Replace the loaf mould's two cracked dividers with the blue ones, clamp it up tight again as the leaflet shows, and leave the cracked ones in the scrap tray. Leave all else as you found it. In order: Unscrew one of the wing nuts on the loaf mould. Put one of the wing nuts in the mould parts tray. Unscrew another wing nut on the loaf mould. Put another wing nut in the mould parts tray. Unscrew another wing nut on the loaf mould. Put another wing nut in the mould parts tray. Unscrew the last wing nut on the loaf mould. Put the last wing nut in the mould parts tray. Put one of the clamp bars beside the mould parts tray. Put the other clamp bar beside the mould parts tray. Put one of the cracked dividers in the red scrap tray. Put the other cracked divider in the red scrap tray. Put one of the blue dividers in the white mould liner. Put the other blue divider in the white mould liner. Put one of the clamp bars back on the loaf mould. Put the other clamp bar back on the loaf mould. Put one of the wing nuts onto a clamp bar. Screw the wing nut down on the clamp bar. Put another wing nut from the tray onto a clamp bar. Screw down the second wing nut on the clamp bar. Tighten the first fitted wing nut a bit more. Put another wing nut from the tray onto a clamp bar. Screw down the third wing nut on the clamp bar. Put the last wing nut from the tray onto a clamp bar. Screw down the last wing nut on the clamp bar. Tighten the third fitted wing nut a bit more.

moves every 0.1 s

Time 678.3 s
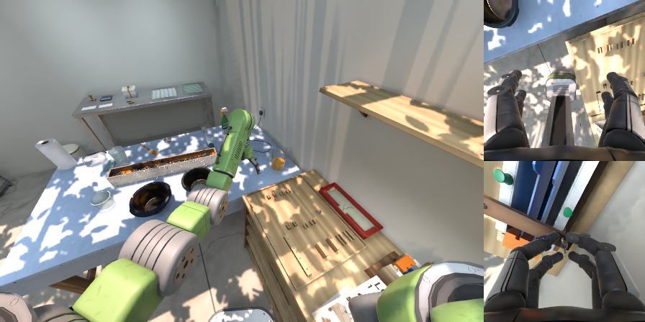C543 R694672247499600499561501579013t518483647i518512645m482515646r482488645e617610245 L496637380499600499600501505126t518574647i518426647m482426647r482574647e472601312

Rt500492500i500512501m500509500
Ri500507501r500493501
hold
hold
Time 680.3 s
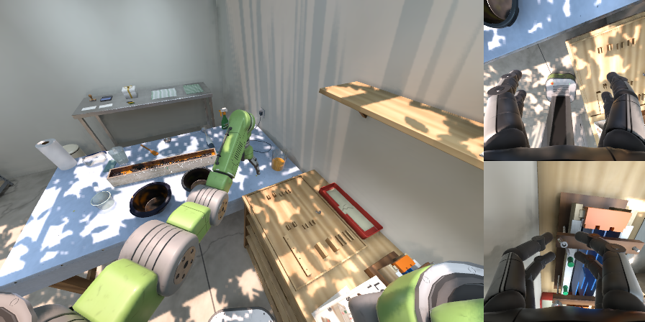C543 R694673247500600500420500440033t518475647i518524646m482524646r482476647e616604245 L496638380499600499600501505126t518574647i518426647m482426647r482574647e472601311

R499498499501470500500
R499498499501488500500
hold
R498499499
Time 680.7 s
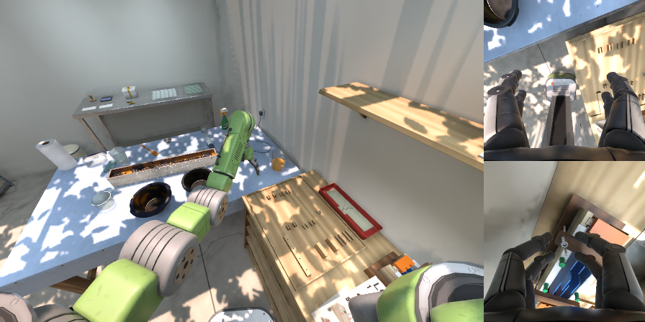C543 R694673247500600501439501421033t518475647i518524646m482524646r482476647e617603245 L496639380499600499600501505126t518574647i518426647m482426647r482574647e472601311

Rt500502500i500499500m500499500r500502500
Rt500505500i500495500m500495500r500505500
Rt500505500r500505500
Rt500505500m500495500r500505500
Rt500505500i500495500m500495500r500505500
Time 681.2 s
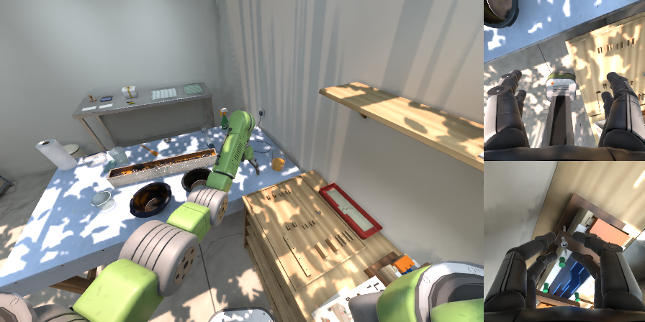C543 R694673247500600501439501421025t518480647i518520646m482520646r482480647e617603245 L496639380499600499600501505126t518574647i518426647m482426647r482574647e472601311

Rt500505500m500495500r500505500
Rt500505500i500495500m500495500r500505500
Rt500505500i500495500m500495500r500505500
Rt500505500i500495500m500495500r500505500
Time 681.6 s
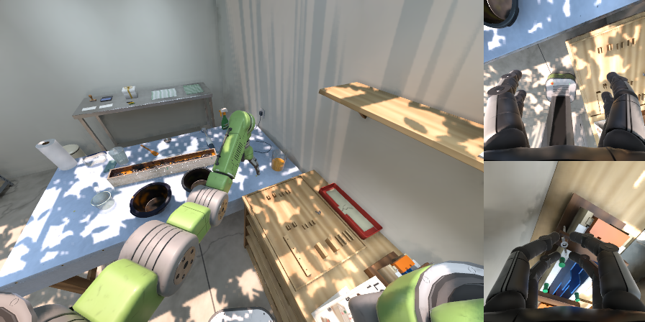C543 R694673247500600501439501421012t518487647i518515646m482514647r482486647e617603245 L496639380499600499600501505126t518574647i518426647m482426647r482574647e472601311

Ri500495500m500496500r500504500
Rt500503499i500497499m500496499r500504499
Rt500506498i500493497m500492497r500508497
R498499499500501500500t500509496i500489495m500488495r500512495
